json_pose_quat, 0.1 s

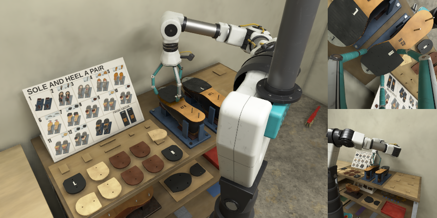R 427 -317 147, -4 1 -100, 4 100 1, 107, tips 0 -60 199, 49 29 200, -54 31 200. Base. Camera -67 510 823, 42 -66 -62, -84 -54 0
{"arm": {"position": [0.427, -0.317, 0.147], "rotation": [0.020, -0.021, -1.000, -0.006], "gripper": 0.107, "thumb": [0.000, -0.060, 0.199], "index": [0.049, 0.029, 0.200], "middle": [-0.054, 0.031, 0.200]}, "base": [0.000, 0.000, 0.000]}

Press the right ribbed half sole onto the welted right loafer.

{"arm": {"position": [0.426, -0.317, 0.142], "rotation": [0.020, -0.018, -1.000, -0.008], "gripper": 0.092, "thumb": [-0.001, -0.043, 0.199], "index": [0.032, 0.019, 0.199], "middle": [-0.031, 0.015, 0.199]}}
